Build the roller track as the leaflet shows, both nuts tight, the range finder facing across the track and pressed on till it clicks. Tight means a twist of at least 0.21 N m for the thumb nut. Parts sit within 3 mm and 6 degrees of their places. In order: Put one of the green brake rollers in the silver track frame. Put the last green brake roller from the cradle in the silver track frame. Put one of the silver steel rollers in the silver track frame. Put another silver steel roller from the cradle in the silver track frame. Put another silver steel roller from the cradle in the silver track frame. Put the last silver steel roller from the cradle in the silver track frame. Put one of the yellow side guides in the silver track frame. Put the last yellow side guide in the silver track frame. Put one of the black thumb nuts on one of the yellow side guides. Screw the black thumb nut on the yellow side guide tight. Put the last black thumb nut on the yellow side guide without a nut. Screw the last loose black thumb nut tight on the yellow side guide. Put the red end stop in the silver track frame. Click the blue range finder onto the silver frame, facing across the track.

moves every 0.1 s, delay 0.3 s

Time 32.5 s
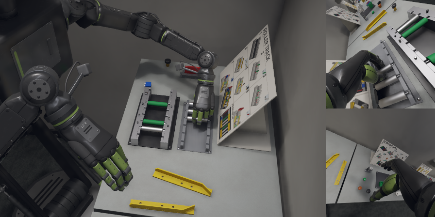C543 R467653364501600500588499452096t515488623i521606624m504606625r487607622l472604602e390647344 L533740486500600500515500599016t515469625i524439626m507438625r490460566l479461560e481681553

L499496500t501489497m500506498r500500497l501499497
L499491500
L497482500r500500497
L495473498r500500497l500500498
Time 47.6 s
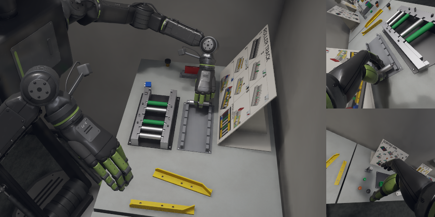C543 R468653365501600500588499452096t515488623i521606624m504606625r487607622l472604602e390647344 L536737506500600501516499599013t515468624i524439625m506439625r490460561l479460556e478675562

L447490478496500501500e484485523
L443496477496500501500e485486520
L443499477496499501500r499499499l500499498e487487516
L449502478496499501500e491491510
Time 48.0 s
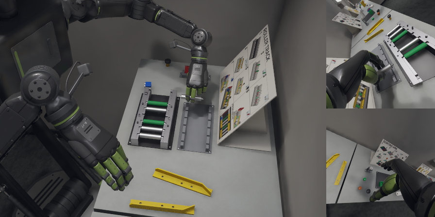C543 R468653365501600500588499452096t515488623i521606624m504606625r487607622l472604602e390647344 L525727501500600498516502599013t515468624i524439625m506439625r491460558l479459553e473668571

L457505481496500501500
L469508487497500501500r500499499
L482510493
L493508497
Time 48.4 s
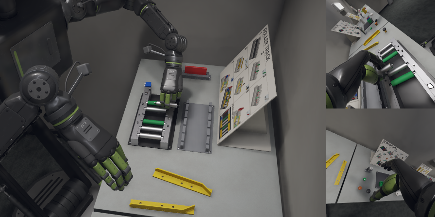C543 R467653365501600500588499452096t515488623i521606624m504606625r487607622l472604602e390647344 L501727491500600493515507599013t515468624i524439625m506439625r490459557l478458551e468663578

L497504499
L499501501
hold
hold
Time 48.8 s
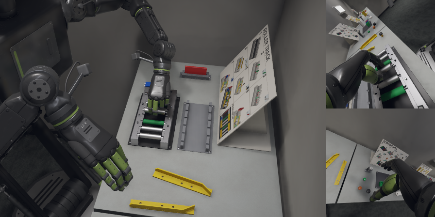C543 R468653364501600500588499452096t515488623i521606624m504606625r487607622l472604602e390647344 L493731487499599490515510598013t515468624i524439625m506439625r490458556l478458551e467664578

hold
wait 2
L499503499
L500507498500501501500
L499506499
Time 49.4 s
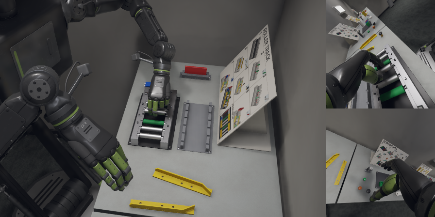C543 R468653364501600500588499452096t515488623i521606624m504606625r487607622l472604602e390647344 L493731487499599490515510598013t515468624i524439625m506439625r490458556l478458551e466664579

L499503500500500500500
L499503500
L499505500
L499504500
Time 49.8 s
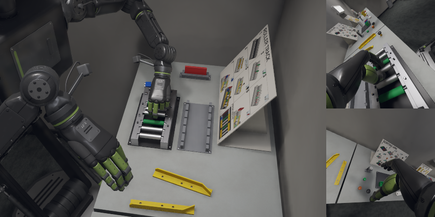C543 R468653364501600500588499452096t515488623i521606624m504606625r487607622l472604602e390647344 L493734486497599490516510598013t515468624i524439625m506439625r490458556l478458551e467666577

L499502500
hold
L499501500
hold
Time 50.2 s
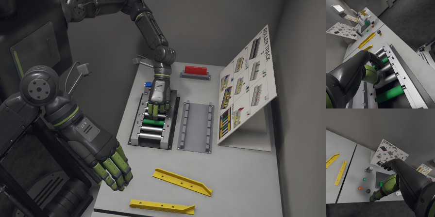C543 R467653364501600500588499452096t515488623i521606624m504606625r487607622l472604602e390647344 L493736486498599490516510598013t515468624i524439625m506439625r490458556l478458551e467667577

hold
hold
hold
L499500500t500492498i499504499m500504498r500499500
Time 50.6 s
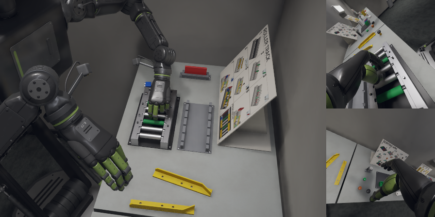C543 R467653365501600500588499452096t515488623i521606624m504606625r487607622l472604602e390647344 L493736486498599490515511598013t515468624i524440625m506440625r490458556l478458551e467668577

L499498500t500497499i500501499m500501499
L499494501t500501500i500499500m500499500r500501500
L499488499t500502500i500497500m500498500r500501500
L499480492i500498500m500498500
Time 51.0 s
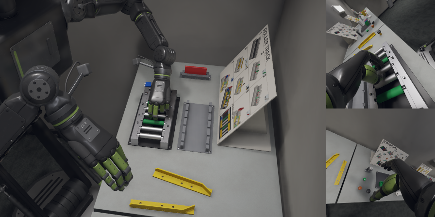C543 R468653364501600500588499452096t515488623i521606624m504606625r487607622l472604602e390647344 L493736486498599490515511598014t515468624i524440625m507440625r490458556l478458551e466668577

L499475483m500498500
L500480466501500499500i500499500m500498500r500502503l500501501
L500488450502500499500m500498500r500501506l501502505
L500495441502499500500i500499500r500501505l500502504
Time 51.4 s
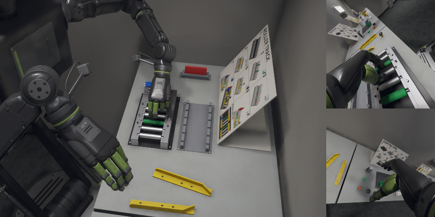C543 R468653365501600500588499452096t515488623i521606624m504606625r487607622l472604602e390647344 L493730484498599490515510598018t514470624i524437625m507437625r490458556l478458551e467666577

L501497438502499500500t501501500l501502506
L501498438502500499500r500500502
L500498439502500499500r500500502l501501504
L499499439501499499500r500500502l500500502
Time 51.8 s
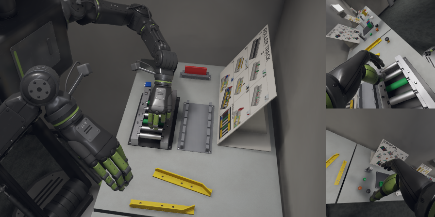C543 R468653364501600500588499452096t515488623i521606624m504606625r487607622l472604602e390647344 L494726462498600493515508599020t514470624i524436625m507435625r490460561l478460555e475678563

L500499438501499499500r500500502
L500499438501499499500r500500502
L501499439501500499500
L501500440501500499500
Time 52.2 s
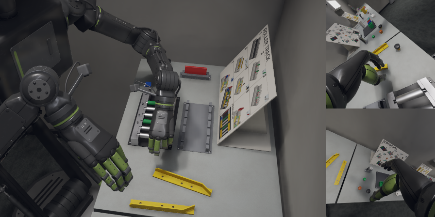C543 R467653364501600500588499452096t515488623i521606624m504606625r487607622l472604602e390647344 L494726435498600496514504599021t515471624i524436625m507435625r490460564l479461559e483688536

L500502442501499499500
L500506450501499499500
L500510461
L501512477
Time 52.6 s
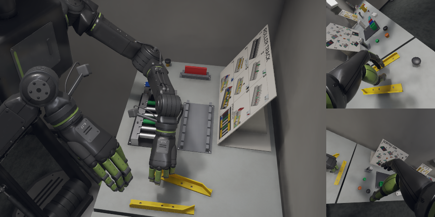C543 R467653364501600500588499452096t515488623i521606624m504606625r487607622l472604602e390647344 L495726408499600499514501599021t515471624i524436625m507435625r490460566l479461559e485689508

L501511491
L501507499
L500504501
L500501501500500499500
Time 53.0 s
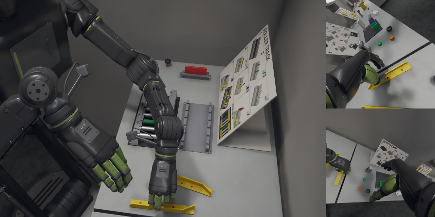C543 R467653364501600500588499452096t515488623i521606624m504606625r487607622l472604602e390647344 L495730392499600500514500599021t515471624i524436625m507435625r490460566l479461559e482686489

hold
hold
L499499502
hold
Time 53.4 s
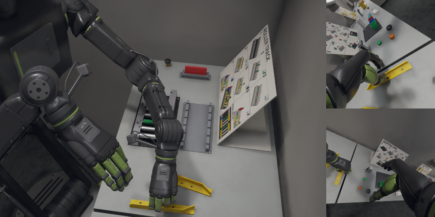C543 R467653364501600500588499452096t515488623i521606624m504606625r487607622l472604602e390647344 L496732392500600500513500599021t515471624i524436625m507435625r490460566l479461559e481686488

hold
hold
hold
hold
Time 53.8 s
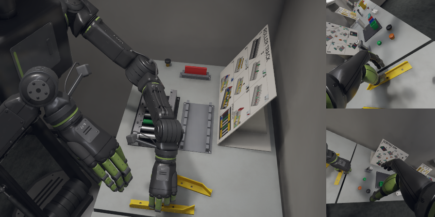C543 R467653364501600500588499452096t515488623i521606624m504606625r487607622l472604602e390647344 L495732392500600500513500599021t515471624i524436625m507435625r490460566l479461559e481686489

hold
L500499502
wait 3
L498504503t500502501i500497501m500498500
L497510504e499503502
L498515503i500498500e498503500
L500516501
L499514501
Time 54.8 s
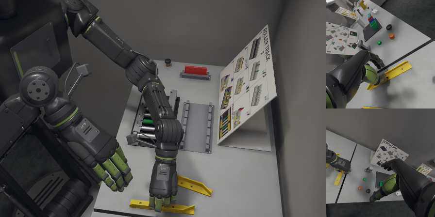C543 R467653364501600500588499452096t515488623i521606624m504606625r487607622l472604602e390647344 L495733393500600500513500599022t515471624i524435625m507435625r490460566l479461559e481687489

L499509501
L499504502
L500501502
hold
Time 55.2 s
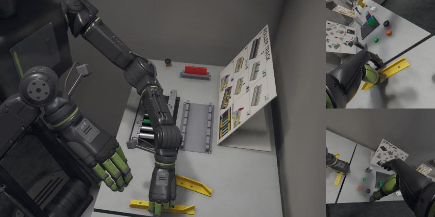C543 R467653364501600500588499452096t515488623i521606624m504606625r487607622l472604602e390647344 L495740393500600500513500599025t515473625i524433625m507433625r490460566l479461559e480689489

hold
hold
Lt500493499i500504500m500505500
L499499501
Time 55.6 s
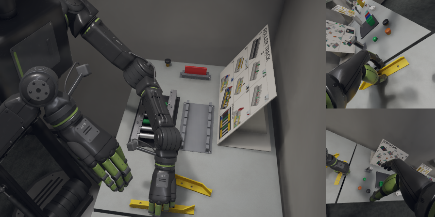C543 R467653364501600500588499452096t515488623i521606624m504606625r487607622l472604602e390647344 L495742393500600500513500599025t515473625i524433625m507433625r490460566l479461559e479689489

Lt500494500i500504500m500505500
Lt500496500i500504500m500505500
Lt500497500i500504500m500505500
Lt500496500i500504500m500505500
Lt500496500i500505500m500506500
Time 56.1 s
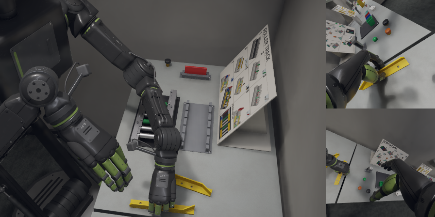C543 R467653364501600500588499452096t515488623i521606624m504606625r487607622l472604602e390647344 L495742393500600500513500599014t515466624i524438625m507438625r490460566l479461559e479689489

Lt500496500i500505500m500506500
Lt500496500i500505500m500506500
Lt499500500i500505500m499500499
L500496501t500497499i500501500m499503499
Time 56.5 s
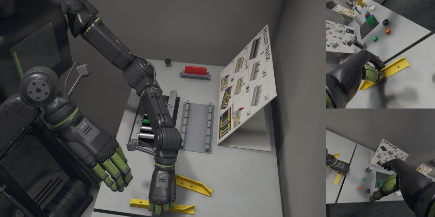C543 R467653364501600500588499452096t515488623i521606624m504606625r487607622l472604602e390647344 L495742393500600500513500599004t515462625i524443625m507445626r490460566l479461559e479689489

L500491501t500492497i499502499m499505498r500500499l500500499
L499481502t501490497m500505498r500500497l501500497
L499471503i499503498m500505497
L501465513500506500500m500505498r500500497
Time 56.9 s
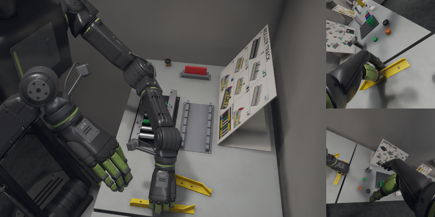C543 R467653364501600500588499452096t515488623i521606624m504606625r487607622l472604602e390647344 L495741393500600500513500599002t515463625i524446626m506446626r490460566l479461559e479689489

L503466530500515500500r500500497l500500498
L504474546501522500500l500500498
L505485558501528500500r500500497l500500498
L506494564501531500500
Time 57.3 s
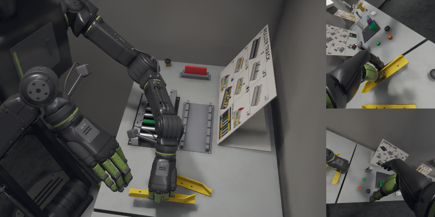C543 R467653364501600500588499452096t515488623i521606624m504606625r487607622l472604602e390647344 L495729397500600500520500598000t515461625i524446625m507447626r490460562l479461556e483686491

L506498565501533500500r500499498l500499498
L505499565501533500500
L505500565502533500500
L505500565502533499500i499503499r499499499l500499499
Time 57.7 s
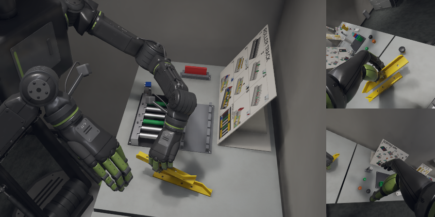C543 R467653364501600500588499452096t515488623i521606624m504606625r487607622l472604602e390647344 L498723421502600501558498582000t515462625i524446625m507447626r490460559l479461554e488684507

L505500565501533499500e504489531
L505501566501532500500e503488532
L505500565501532499500e501488532
L505500560501530499500e501483531
